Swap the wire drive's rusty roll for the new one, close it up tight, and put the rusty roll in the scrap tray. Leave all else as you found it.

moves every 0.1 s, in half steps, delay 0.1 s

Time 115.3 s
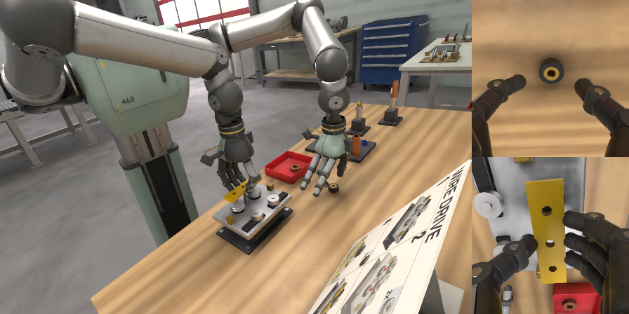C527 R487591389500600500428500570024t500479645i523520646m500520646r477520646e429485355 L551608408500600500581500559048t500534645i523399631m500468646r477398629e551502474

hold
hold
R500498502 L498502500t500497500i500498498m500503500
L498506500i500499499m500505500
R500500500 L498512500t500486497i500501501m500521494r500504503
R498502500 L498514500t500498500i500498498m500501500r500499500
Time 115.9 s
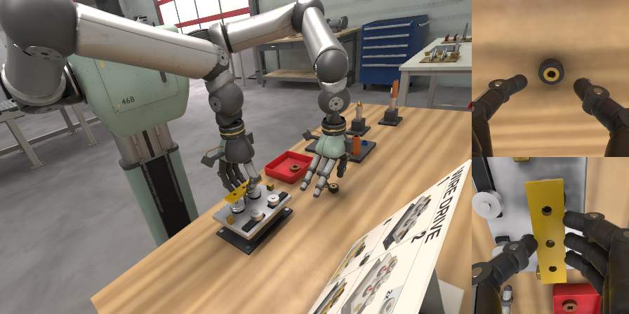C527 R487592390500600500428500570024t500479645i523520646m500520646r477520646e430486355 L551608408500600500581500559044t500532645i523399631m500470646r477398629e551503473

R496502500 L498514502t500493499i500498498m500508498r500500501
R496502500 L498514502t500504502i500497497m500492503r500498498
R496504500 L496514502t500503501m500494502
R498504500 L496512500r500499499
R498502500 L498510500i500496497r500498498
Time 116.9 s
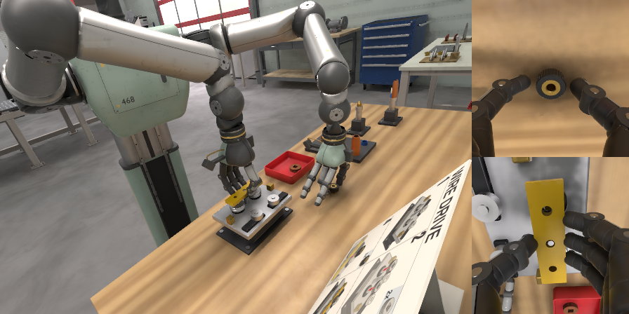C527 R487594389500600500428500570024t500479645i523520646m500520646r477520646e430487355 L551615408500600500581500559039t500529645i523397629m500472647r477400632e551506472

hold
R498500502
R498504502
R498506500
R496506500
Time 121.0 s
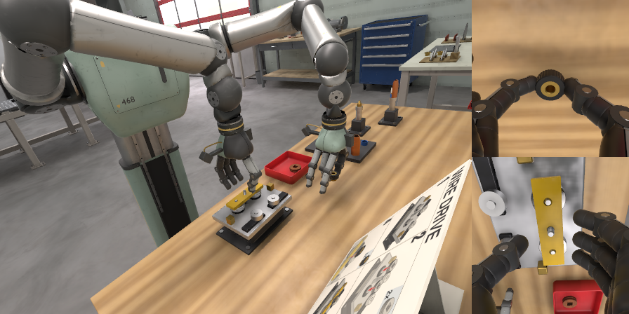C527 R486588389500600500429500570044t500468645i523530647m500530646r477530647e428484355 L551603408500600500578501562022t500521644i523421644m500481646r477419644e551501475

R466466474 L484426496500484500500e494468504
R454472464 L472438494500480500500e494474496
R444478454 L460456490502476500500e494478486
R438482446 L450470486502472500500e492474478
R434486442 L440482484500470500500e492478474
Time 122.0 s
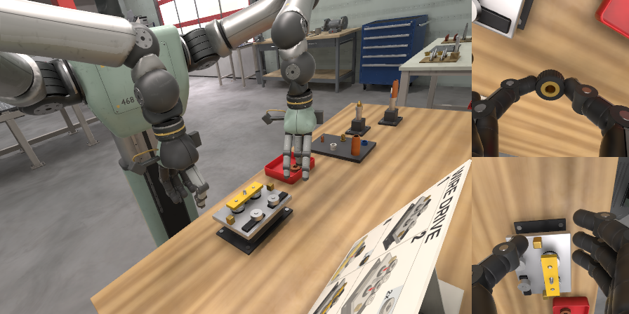C527 R458576364501600500428501570044t500468645i523530647m500530646r477530647e396475339 L527585401500600500538500593022t500521644i523421644m500481646r477419644e547489469

R432486442e424492488 L428492484500464500500e486490454
R432486444 L428492482500464500500e486496454
R434486444 L430494482500464500500e484498450
R434486444 L430494482500464502500e482498450
R436486448 L432492482500466502500
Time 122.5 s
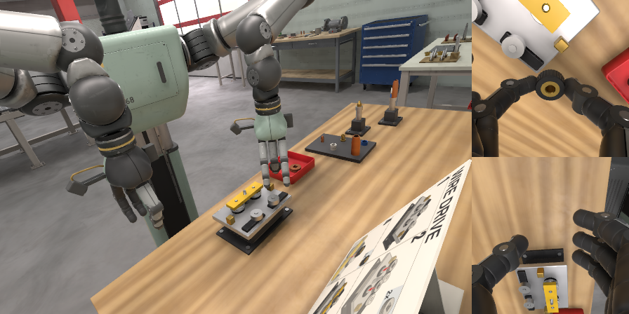C527 R440573348501600500428501570044t500468645i523530647m500530646r477530647e373474335 L508583396501600500505500600022t500521644i523421644m500481646r477419644e543485456

R442488452 L434494484500468500500
R448490458 L438498484500468500500
R460490468 L444504486498470500500
R474492480 L456512488498476500500
R486494488 L468518492500484502500
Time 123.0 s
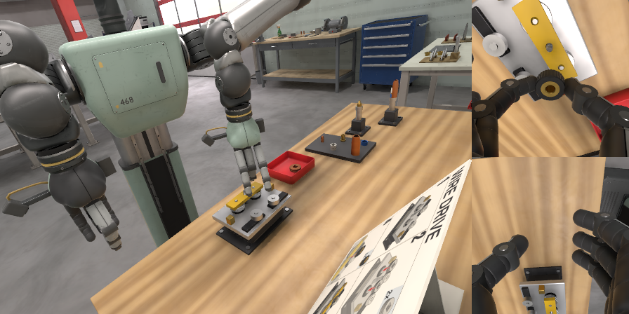C527 R426570336501600500429500570044t500468645i523530647m500530646r477530647e356476335 L491583391501600500476500597022t500521644i523421644m500481646r477419644e538486443

L480520494500488502500
R500498502 L488518496
L492516500498496500500
L496510500e494500492
Le496496496
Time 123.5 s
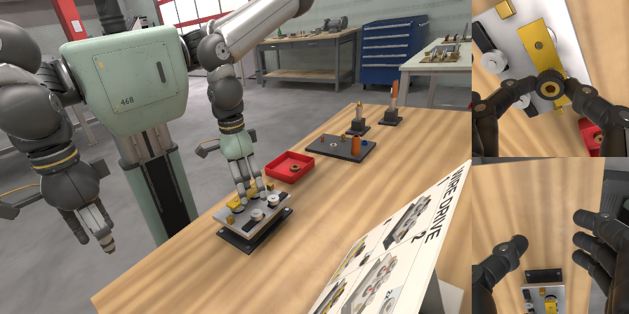C527 R425570335500600500428500570044t500468645i523530647m500530646r477530647e354476336 L487588389500600500468500595022t500521644i523421644m500481646r477419644e536489438

hold
hold
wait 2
L500498504
R502498504 L502498506
hold
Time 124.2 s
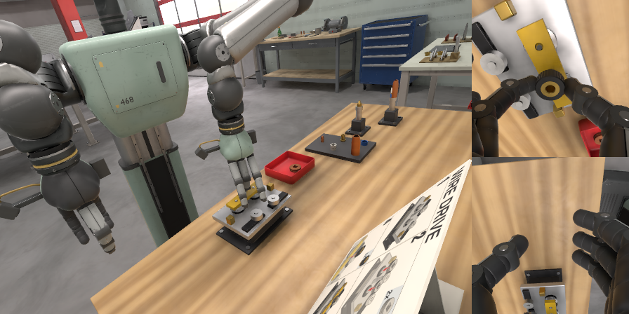C527 R425570335500600500429500570044t500468645i523530647m500530646r477530647e355476335 L487589389500600500468500595022t500521644i523421644m500481646r477419644e535489437

hold
hold
hold
L500500502
L500502502
L500504502
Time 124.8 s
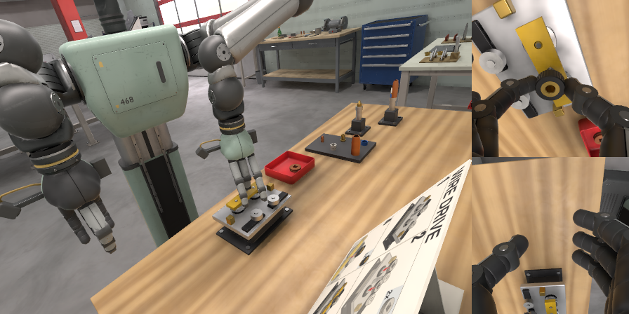C527 R426570335500600500428500570044t500468645i523530647m500530646r477530647e355476335 L487589389500600500468500595022t500521644i523421644m500481646r477419644e535489438

L498504502
L498506502
L500506502
L500504504
L500504504
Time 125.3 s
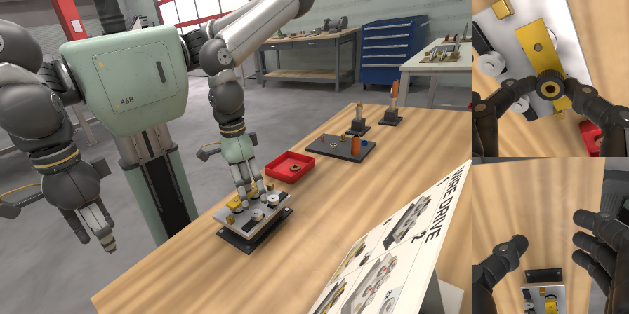C527 R426570335500600500429500570044t500468645i523530647m500530646r477530647e355476335 L487590389500600500468500595022t500521644i523421644m500481646r477419644e535490437

L500504504
L500504502
hold
hold
L500500502500522500500
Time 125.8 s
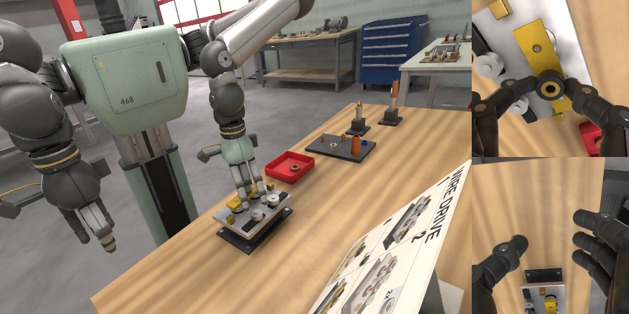C527 R426570335500600500429500570044t500468645i523530647m500530646r477530647e355476335 L487591389500600500468500595022t500521644i523421644m500481646r477419644e536491437

L500500502500548500500
L500500502500572500500
L500500502500592500500e488484494
L500500502500602498500
L500500502500604498500
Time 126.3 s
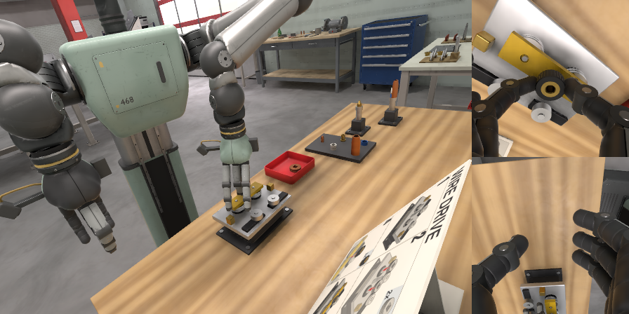C527 R426570335500600500429500570044t500468645i523530647m500530646r477530647e355476335 L487591390500600500528500596022t500521644i523421644m500481646r477419644e535489437

L500500502500606500500e492486496
L500500502502606500500
L500500502500604500500
L500500500500604500500e490484496
L500500500500602500500
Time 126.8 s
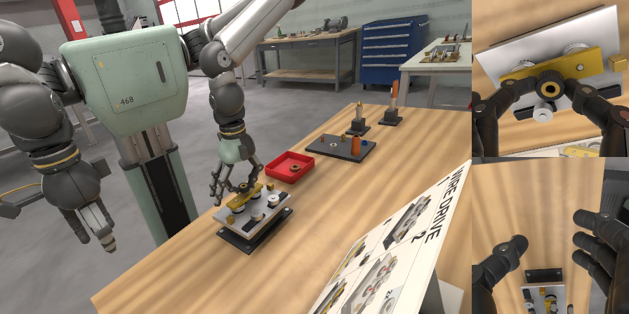C527 R426570335500600500429500570044t500468645i523530647m500530646r477530647e355476335 L487592390500600500595501530022t500521644i523421644m500481646r477419644e533484436

L500500500500604500500
L500500502500606500500e488482496
L500500502500604498500
L500500502500604498500
L500500502500604500500e488484496
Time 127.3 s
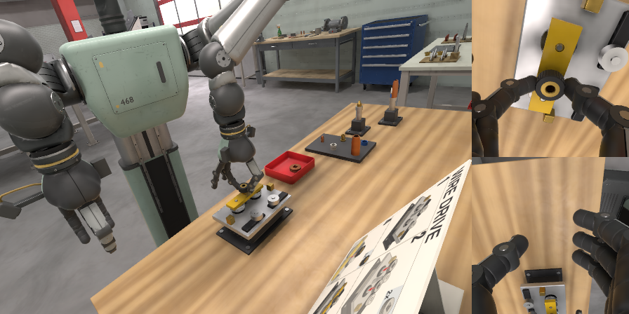C527 R426570335500600500429500570044t500468645i523530647m500530646r477530647e355476335 L487592390500600500578500438022t500521644i523421644m500481646r477419644e530479436

L500500502500604500500
L500500502498604500500e486482496
L498500502498604500500
L498500502500602500500
L498500502500604500500
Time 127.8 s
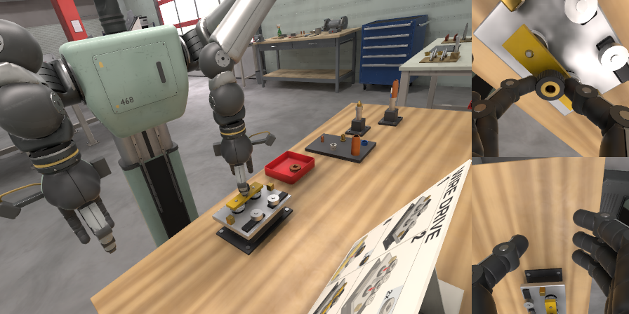C527 R426570335500600500429500570044t500468645i523530647m500530646r477530647e355476335 L487592390500600500493500400022t500521644i523421644m500481646r477419644e527474435

L500500502500606500500e502504498
L500500502500604500500
L500500502500606502500
L500500502498604502500e504506502
L500500502498604500500
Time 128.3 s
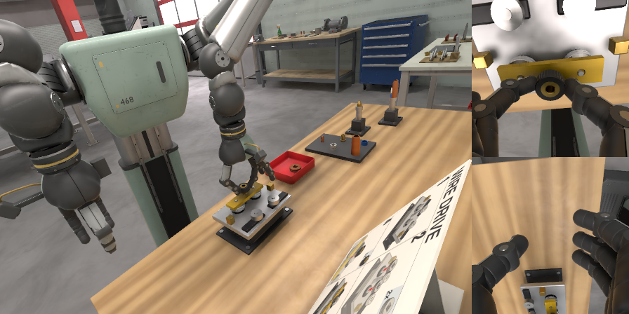C527 R426570335500600500429500570044t500468645i523530647m500530646r477530647e355476335 L487592389500600501413500451022t500521644i523421644m500481646r477419644e525473434

L500500502500604500500e500502498
L500500502500602500500e504510498
L500500502500604500500
L500500502500600500500
L500502502500582500500
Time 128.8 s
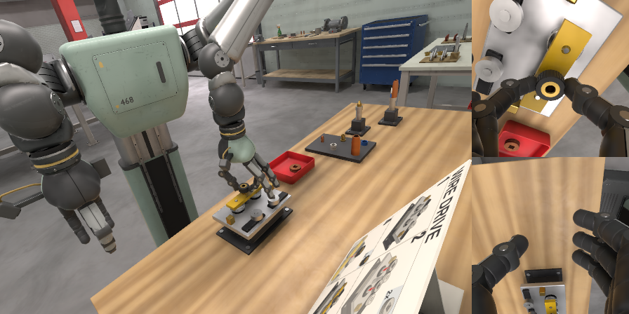C527 R426570335500600500429500570044t500468645i523530647m500530646r477530647e355476335 L487592389501600500410500544022t500521644i523421644m500481646r477419644e525473434

L500502502500558502500
L502500502500532502500
hold
hold
Lt500477490m500535482r500501500
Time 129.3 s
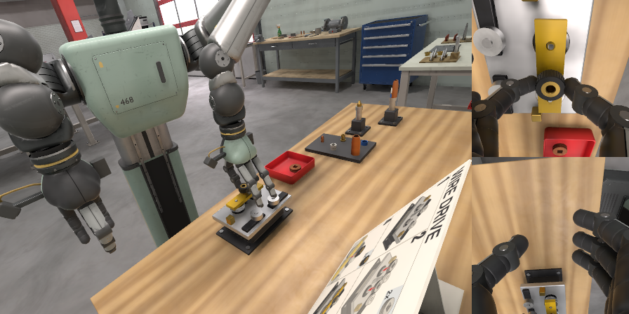C527 R426570335500600500429500570044t500468645i523530647m500530646r477530647e355476335 L487592389500600500433500574023t500521644i523421644m500481646r477420644e524471434

Lt500492498m500513496
Lt500501500m500500501r500499500
Lm500499500r500499500
L500502504
Lt500500499m500500499
Lt500502500m500498500
Lt500504500m500496500
Lt500504500m500496500
Li500494497r500495497
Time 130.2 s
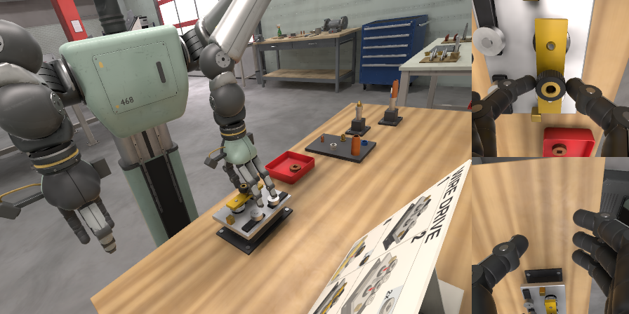C527 R426570335500600500429500570044t500468645i523530647m500530646r477530647e355476335 L487592389500600500432500574030t500525644i523421644m500477646r477419644e524472434

L500498502500496500500i500486492m500498500r500488493
L500498502500478500500t500501501i500483490r500484489
L500498502500456500500i500485490r500486490
L500498502500428500500i500489492m500499501
L500498502498408500500r500494495e510516500
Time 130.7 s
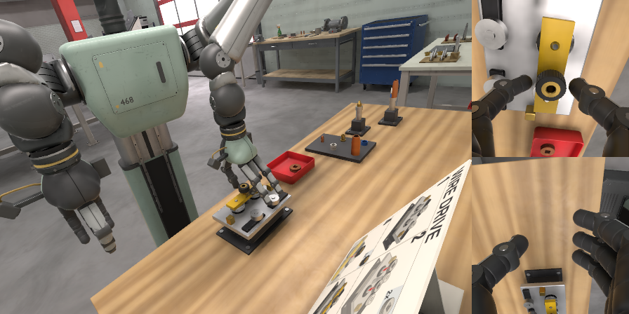C527 R426570335500600500429500570044t500468645i523530647m500530646r477530647e355476335 L487592389500600501421500561036t500528645i523405635m500474646r477404635e525473435

L500500502498400500500i500496497m500499500
L498498502500396500500r500498498
L498498502500394500500
L500500502500396500500e508518500
L500500502500398500500
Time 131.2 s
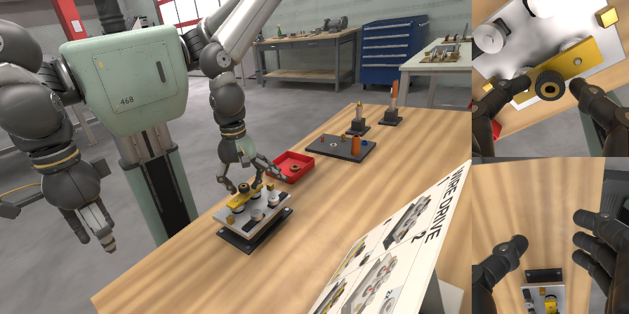C527 R426570335500600500429500570044t500468645i523530647m500530646r477530647e355476335 L487592389500600500404500473038t500528645i523397629m500473646r477398630e529478435

L500498502500398500500
L500498504500396500500
L500498502500394500500e508516500
L500498504500394500500
L498498502500396500500
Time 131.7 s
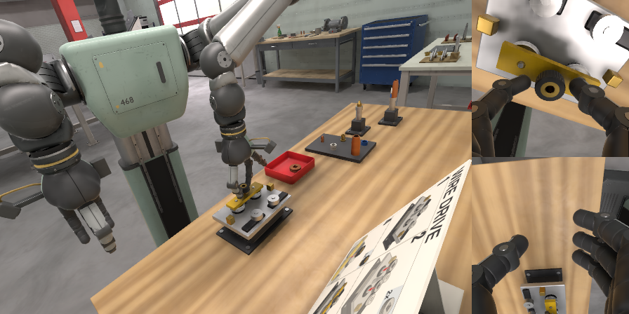C527 R426570335500600500428500570044t500468645i523530647m500530646r477530647e355476336 L488592389500600500468500405038t500528645i523398629m500473646r477398629e532482436

L500500504500398500500
L500498502500398500500e504514498
L500498502500396500500
L498498502500396500500
L500500504500396500500
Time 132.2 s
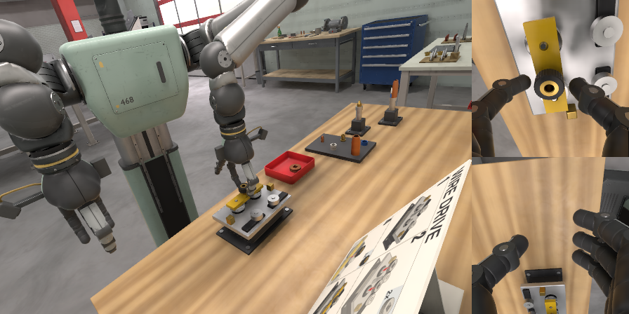C527 R426570335500600500429500570044t500468645i523530647m500530646r477530647e355476335 L487592389500600500561500420038t500528645i523398629m500473646r477398629e534487437

L500498502500394500500e502512498
L500498502500396500500
L500498502500396500500
L500498504500396500500e500500500
L500498504500396500500e494488498
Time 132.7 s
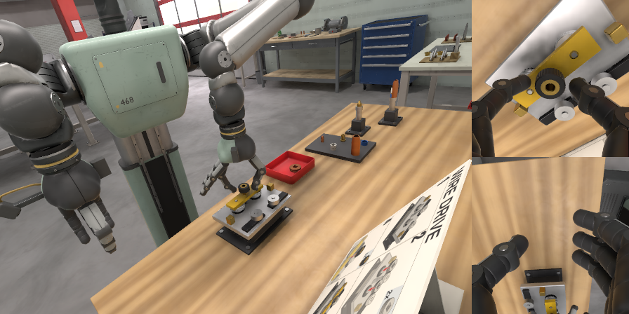C527 R426570335500600500429500570044t500468645i523530647m500530646r477530647e355476335 L487592389500600500600500506038t500528645i523398629m500473646r477398629e536491437

L498498502500396500500
L498500502500394500500e504514498
L500500502500396500500e504508500
L502498502500398500500e498490500
L500498502500396500500e498492500
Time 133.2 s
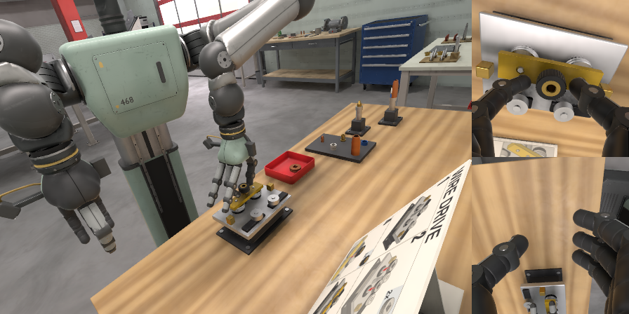C527 R426570335500600500429500570044t500468645i523530647m500530646r477530647e355476336 L487592389500600500551500586038t500528645i523398629m500473646r477398629e535491437

L498498502500400500500
L500498504500418500500
L500498504498440500500
L500498502498468500500
hold
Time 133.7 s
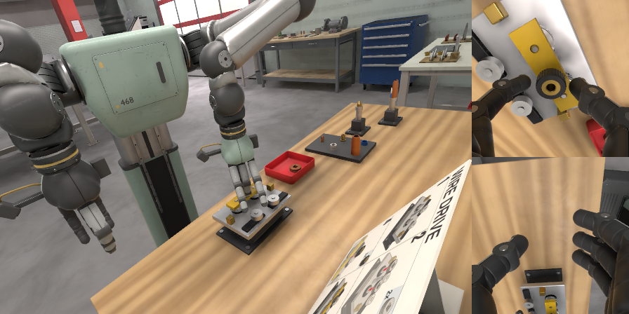C527 R426570335500600500428500570044t500468645i523530647m500530646r477530647e355476336 L487591389500600500473500596038t500528645i523398629m500473646r477398629e536492437

hold
hold
Lt500497500m500503500
Lt500495500m500505500
Lt500495500
Lt500495500m500504500
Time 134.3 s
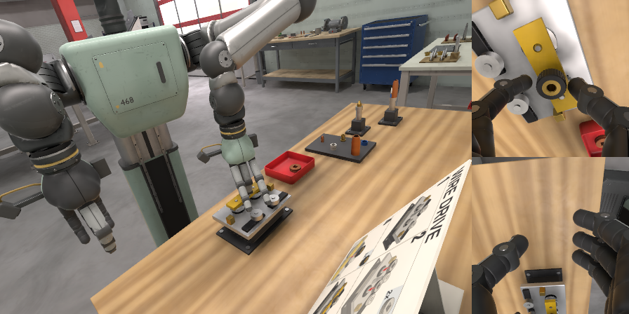C527 R426570335500600500429500570044t500468645i523530647m500530646r477530647e355476336 L487591389500600500468500595033t500526645i523398629m500475646r477398629e536492437

Lt500495500m500504500
Lt500501500m500504500
Lt500501500m500501500
Lt500487496i500501501m500517494r500502502
Lt500474489i500504504m500534483r500506505
Lt500466482i500507506m500544472
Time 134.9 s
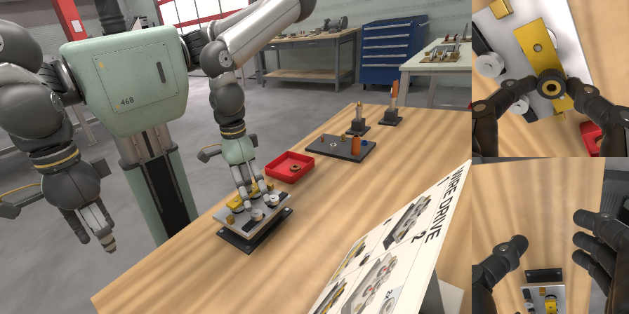C527 R426570335500600500429500570044t500468645i523530647m500530646r477530647e355476336 L487591389500600500468500595024t500522645i523398630m500481646r477399630e536492437

L500498502500512500500i500507506r500506505e496492498
L500498502500532500500i500507505r500506505
L500498502500558500500t500468484i500507505m500544472r500507505
L500498502500584500500r500506504
L500498502500598500500i500506504r500504503e492482496
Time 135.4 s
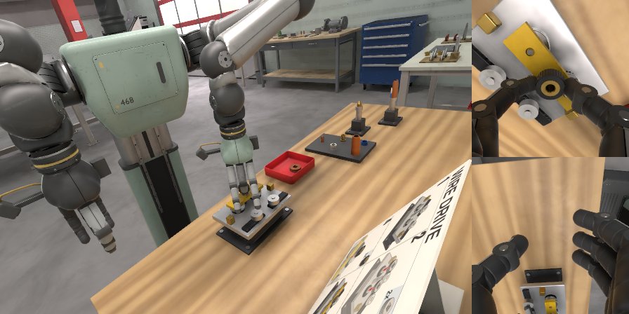C527 R426570335500600500429500570044t500468645i523530647m500530646r477530647e355476336 L487592390500600500500500600022t500521644i523409638m500481646r477409638e536491437

L500498502500604500500r500505503
L500498502500604500500
L500498502500604500500i500502501r500501501e490484496
L500498502500604500500r500502501
L500498502500606500500i500502501r500501501
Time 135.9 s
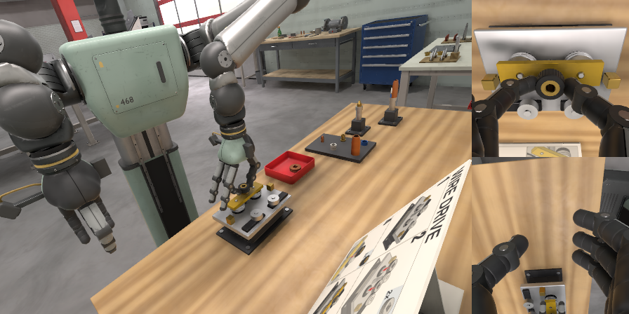C527 R426570335500600500429500570044t500468645i523530647m500530646r477530647e355476335 L487592390500600500582500557022t500521644i523414642m500481646r477413641e534487437

L500498502500606498500i500502501r500501500e488482494
L500498502500606498500
L500496502500604500500i500502501r500498498
L500498502500602500500e490482498
L500498502500604500500
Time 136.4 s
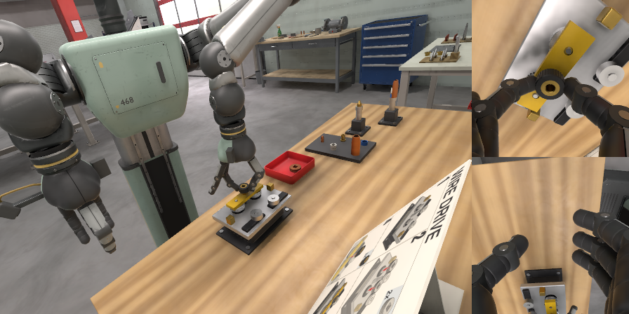C527 R426570335500600500429500570044t500468645i523530647m500530646r477530647e355476336 L487592390499600500593501463022t500520644i523417643m500481646r477418644e532482436

L500496502500604500500i500502501
L500498502498604500500e486480496
L500498502498602500500
L500498502498602500500
L500498502500604500500
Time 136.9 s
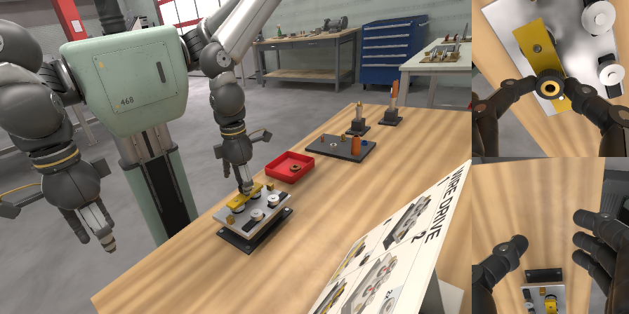C527 R426570335500600500429500570044t500468645i523530647m500530646r477530647e355476336 L487592390499600500522500402022t500520644i523418644m500481646r477417644e528477435

L500498502500606498500e484480494
L500498502498604500500
L500498502498604500500e498496500
L500498502500604500500
L500498502500604500500
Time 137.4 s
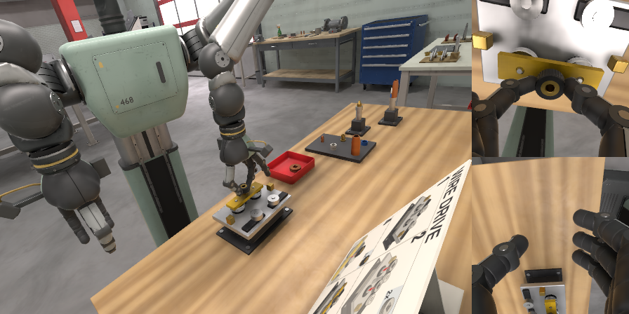C527 R426570335500600500428500570044t500468645i523530647m500530646r477530647e355476336 L487592390500600501431500427022t500520644i523418644m500481646r477417644e526473435

L500498502500606500500e502500502
L500498502498602500500e510512504
L500498502500602502500
L500498502500606502500
L500498502500604500500
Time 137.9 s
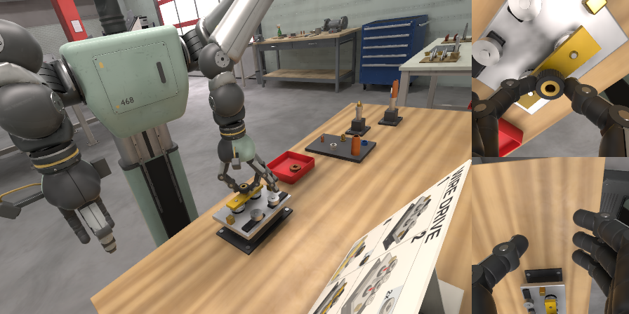C527 R426570335500600500428500570044t500468645i523530647m500530646r477530647e355476336 L487592390500600501401500516022t500520644i523418644m500481646r477417644e525473435

L500498502500594500500
L500498502500572500500
L500498502500546502500
hold
L500498502500504500500
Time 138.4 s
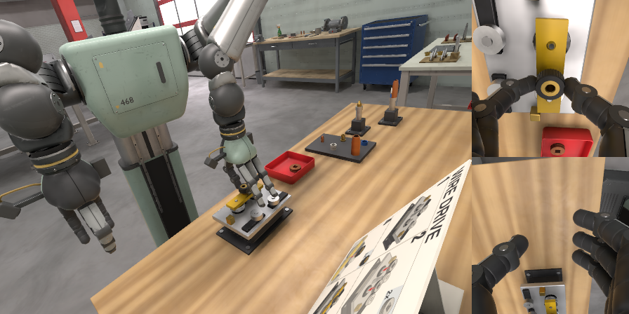C527 R426570335500600500429500570044t500468645i523530647m500530646r477530647e355476336 L487592390500600500432500574022t500521644i523418644m500481646r477417644e523470434

hold
hold
Lt500483494m500525489r500497498
Lt500501500m500501500r500499500
Lm500500501
Lm500499500
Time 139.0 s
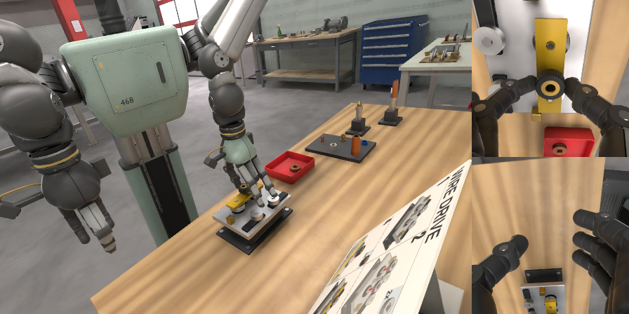C527 R426570335500600500428500570044t500468645i523530647m500530646r477530647e355476336 L487592389501600500432500574024t500522645i523418644m500480646r477418644e523470434

Lt500500499
Li500499499m500499499
Lt500504500i500494497m500495500r500495497
Lt500506500i500487492m500494500r500489493
Li500487491r500491494
Lt500503500i500490493m500498500r500490492
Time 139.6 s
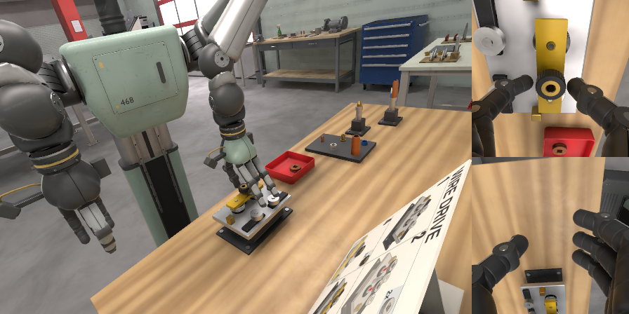C527 R426570335500600500429500570044t500468645i523530647m500530646r477530647e355476336 L487592389500600500432500574035t500527644i523410639m500474646r477410639e523470434

L500498502500488500500i500491493r500494495e500498498
L500498502500468500500i500493494r500495496
L500500502498442500500r500496497
L500500502498416500500
L500498504500400500500r500496497e514518502
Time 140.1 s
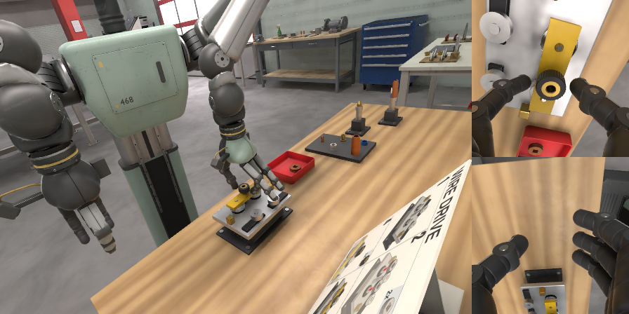C527 R426570335500600500429500570044t500468645i523530647m500530646r477530647e355476335 L487592389500600500412500548038t500529644i523399630m500473646r477404635e524471434

L500498504500398500500r500496496
L500498502500398500500r500496496
L500500502500396500500e514520502
L500500502500394500500
L500500502500396500500
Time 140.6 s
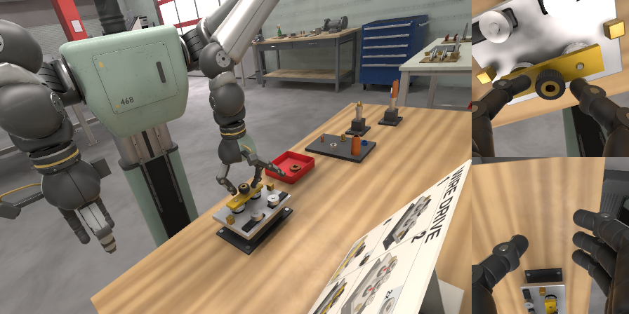C527 R426570335500600500429500570044t500468645i523530647m500530646r477530647e355476335 L488592389500600500410500456038t500529644i523398629m500473646r477403634e528476435

L498498502500396500500r500496497e510516500
L498498502500396500500
L500498504500396500500
L500500504500396500500r500496496
L500500504500396498500e506516498
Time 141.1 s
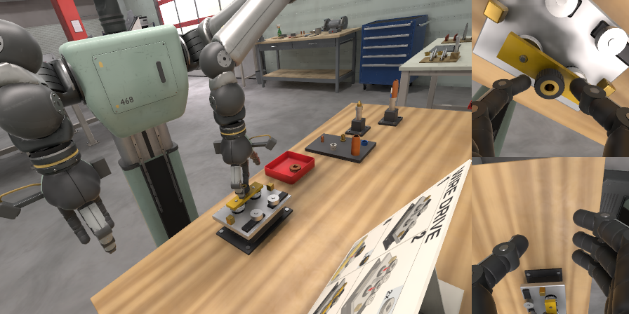C527 R426570335500600500429500570044t500468645i523530647m500530646r477530647e355476335 L487592390499600500488500401038t500529644i523398629m500473646r477401632e531481436

L500498502500398498500r500496496
L500498502500398500500r500498498
L500500502500396500500e510518502
L500500502500396500500
L498498502500396500500e506514500
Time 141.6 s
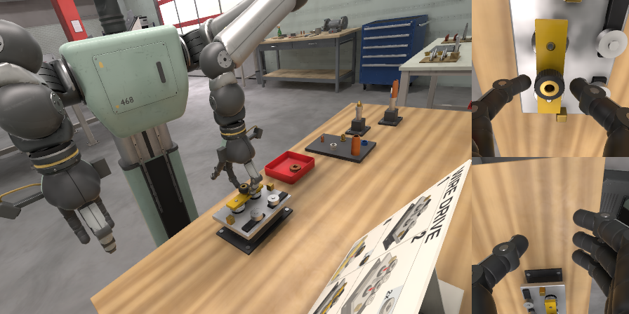C527 R426570335500600500429500570044t500468645i523530647m500530646r477530647e355476335 L487592390500600500575500434038t500529644i523398629m500473646r477402633e533486436

L500498502500396500500r500497498
L500498502500396500500
L500498504500398500500r500496496e506518500
L500498502500396500500r500497497
L500500502500396500500e504512500
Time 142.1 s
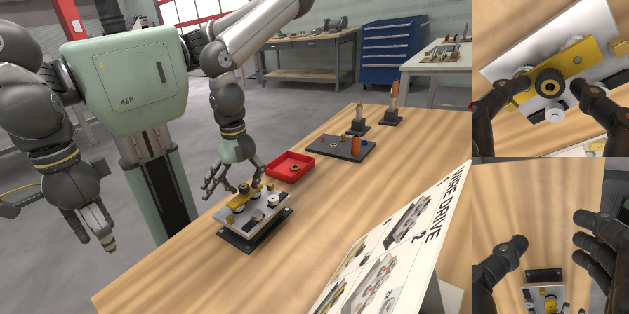C527 R426570335500600500429500570044t500468645i523530647m500530646r477530647e355476335 L487592390500600500597500525038t500529644i523398629m500473646r477399631e535490437

L500500502500398500500e494490498
L498498502500396500500e494488498
L498498504500396500500
L500498504500396500500
L500500502500396500500e504514498
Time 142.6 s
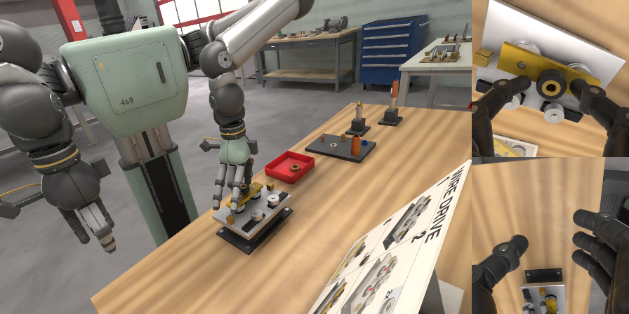C527 R426570335500600500428500570044t500468645i523530647m500530646r477530647e355476336 L487592390500600500533500594038t500529644i523398629m500473646r477398629e535491437

L500498502500406500500
L500498504500430500500e498504498
L500500502500456500500
L498498502e496494498
L498498502500496500500
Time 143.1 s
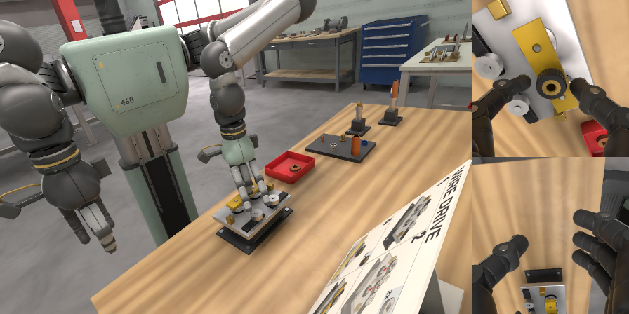C527 R426570335500600500429500570044t500468645i523530647m500530646r477530647e355476335 L487592389500600500469500595038t500529644i523398629m500473646r477398629e536493437

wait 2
Lt500497500m500503500
Lt500496500m500504500
Lm500504500
Lt500496500m500504500
Lt500496500m500504500
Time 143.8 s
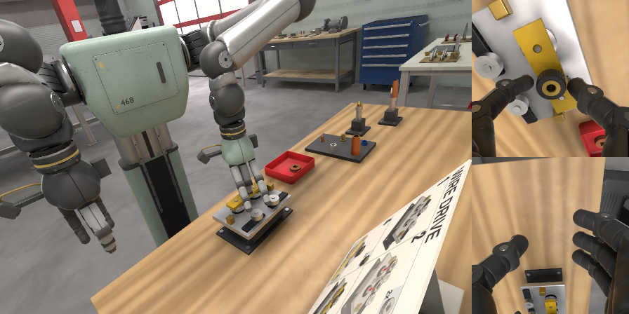C527 R426570335500600500429500570044t500468645i523530647m500530646r477530647e355476336 L487592389500600500468500595032t500526644i523398629m500476646r477398629e536492437

Lm500504500
Lt500501500m500504500
Lt500495498m500509497r500501501
Lt500482493i500504503m500527488r500505504
L500500504t500471487i500506505m500540476r500506505
L500498504498512500500t500469485i500506505m500543473r500506505
L500498504498532500500t500469485i500506505m500543473r500506505
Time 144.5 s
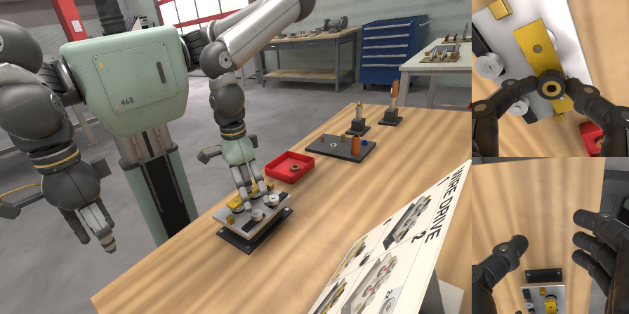C527 R426570335500600500429500570044t500468645i523530647m500530646r477530647e355476336 L487592389500600500468500595023t500522644i523401632m500482646r477401632e536492437

R500498504 L500498502500558500500i500507505m500543472r500507505
L500498502500584500500i500507504r500507504e490484494
L500498502500598500500i500507504r500507504
L500498502500604500500i500507504r500507504
L500498502500606500500i500506503r500507504
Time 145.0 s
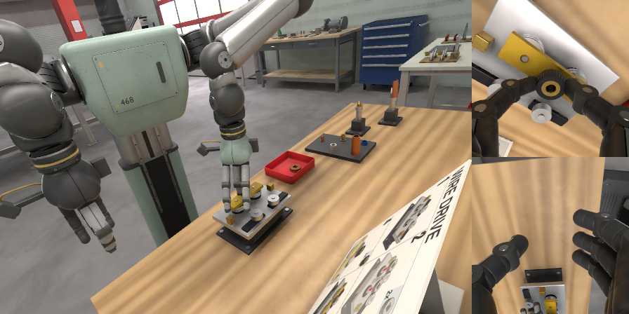C527 R426570335500600500428500570044t500468645i523530647m500530646r477530647e355476335 L487592389500600500528500596022t500521644i523411639m500481646r477412639e535489437

L500498502500604500500i500506503r500507504e490480496
L500498502500604500500i500505503r500507503
L500498502498604500500
L502498502498602500500i500504502e492482500
L502498502500604500500
